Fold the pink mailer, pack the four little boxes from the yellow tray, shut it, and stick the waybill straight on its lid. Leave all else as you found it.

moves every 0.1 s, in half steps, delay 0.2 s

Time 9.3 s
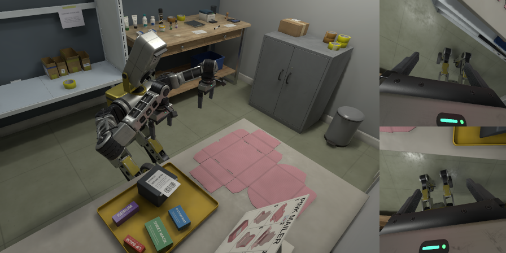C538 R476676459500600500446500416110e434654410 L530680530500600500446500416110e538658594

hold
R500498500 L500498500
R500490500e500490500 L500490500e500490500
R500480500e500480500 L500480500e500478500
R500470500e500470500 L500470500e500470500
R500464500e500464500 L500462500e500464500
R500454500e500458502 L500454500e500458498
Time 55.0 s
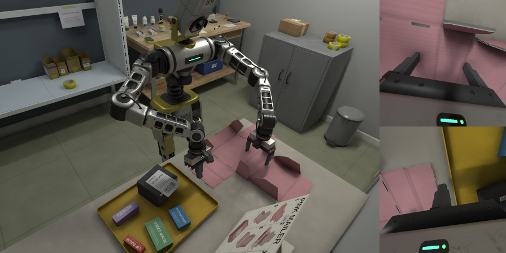C538 R519697412512598483428497431000e444623430 L590705452500600500564500423105e592635523

hold
R502502500
hold
R502502500
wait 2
R500524500498500500500
R498544500
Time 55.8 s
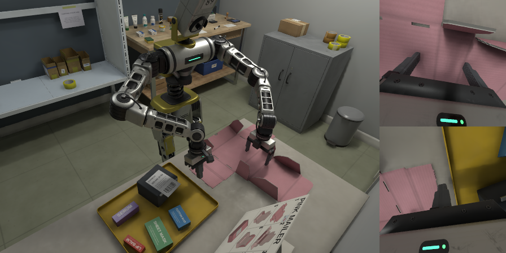C538 R520697413512598483428497431000e444623430 L590705452500600500564500423105e592635523

R498546500
R502534500
R508520506
R514508512
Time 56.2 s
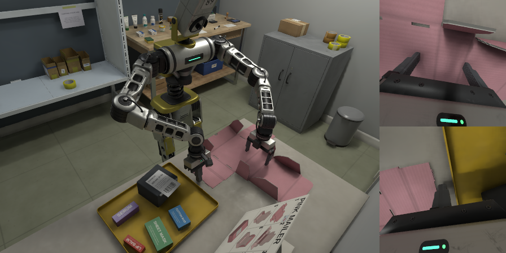C538 R519705413512598482428496431000e446626430 L590705452500600500564500423105e592635523

R514508512502500498500
R512506508504500496500
R510500506506498494500
R508492502508498492500
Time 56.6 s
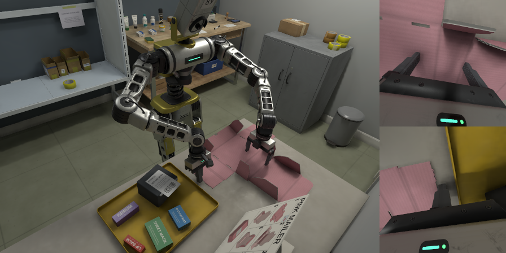C538 R520705414512598482427496431000e446627430 L590705452500600500564500423105e592635522

R506478502512500488500
R510466506516500484500
R516462512518500480500
R524462518518500480500
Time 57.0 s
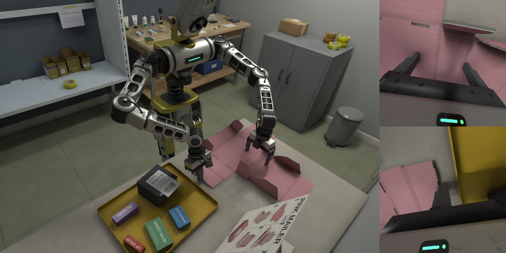C538 R521701415520597490428508431000e443625431 L590705452500600500564500423105e592635523

R536468530518500480500
R546476538516498482500
R552480546514498484500
R552484546514500486500
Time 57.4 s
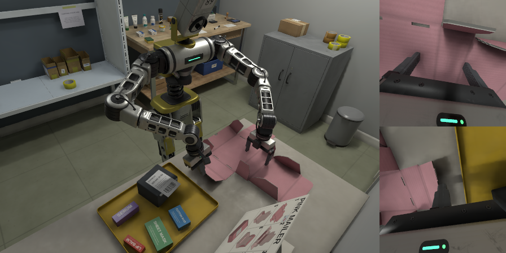C538 R525694419531595500429523433000e440625431 L590705452500600500564500423106e592635523

R550492544
R548504542
R546520538e538508494
R540534532e538514496
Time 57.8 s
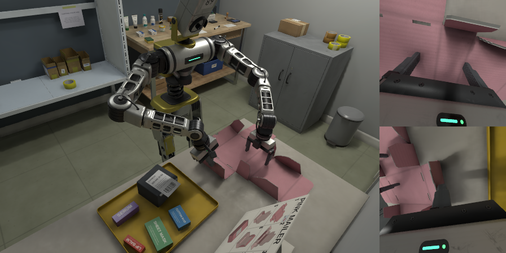C538 R535691428538592507432533435000e445626430 L590705452500600500564500423105e592635523

R530542524e532516498
R520544518
R510536508
R498524500
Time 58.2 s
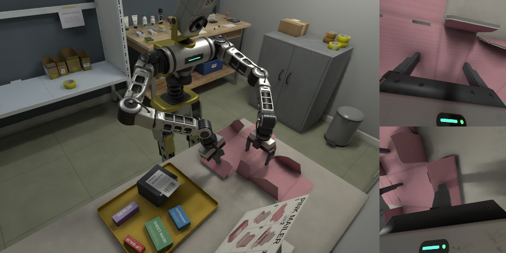C538 R543700435538592507432533435000e453629430 L590705452500600500564500423105e592635523

R482486482494500506500
R466454466486500516500
R456456454478500524500
R452482452472500530500
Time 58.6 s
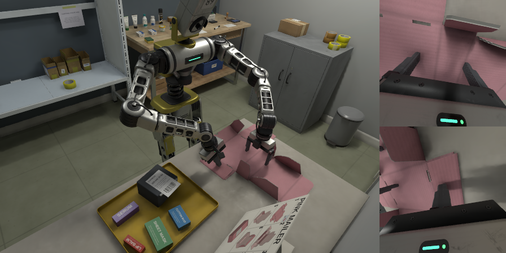C538 R539697432534594502430527433000e451627430 L590705452500600500564500423105e592635523

R460518460474500530500
R476540476478500526500
R490532488486500516500
hold
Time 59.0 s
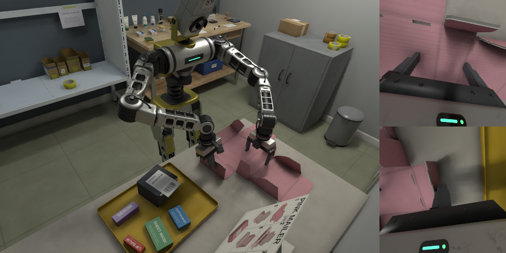C538 R532697425516598486428502431000e455625429 L590705452500600500564500423105e592635523

R500502498
hold
R502504500
R508516504502500500500
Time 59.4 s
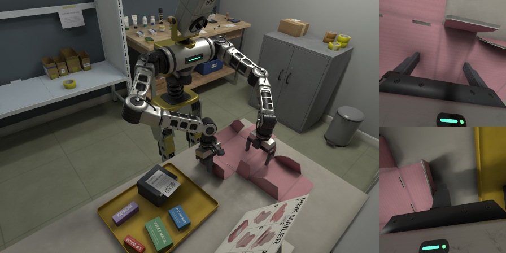C538 R531700424512598482428496431000e456625429 L590705452500600500564500423105e592635523

R512528506
R510530506502500500500
R506524504
R508514508
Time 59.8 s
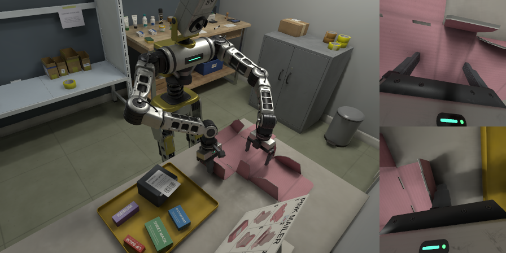C538 R532705425512598483428497431000e458627429 L590705452500600500564500423105e592635523

R514508512
R514506514502500498500
R510502510504500496500
R508496508508498494500
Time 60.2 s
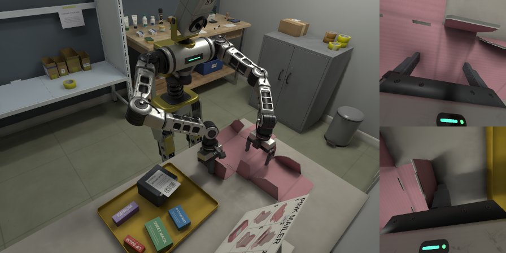C538 R533705426512598482427496432000e459628429 L590705452500600500564500423105e592635522

R508488508510498492500
R510474510512500486500
R514464512516500482500
R520460518520498480500
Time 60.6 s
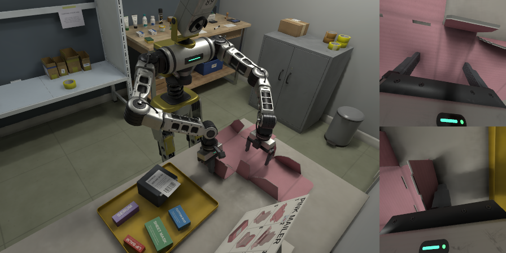C538 R534702427517598487427504432000e456627429 L590705452500600500564500423105e592635523

R528460522520498478500
R536466530520498478500e486492500
R540474536522498478500
R540484542524498480500
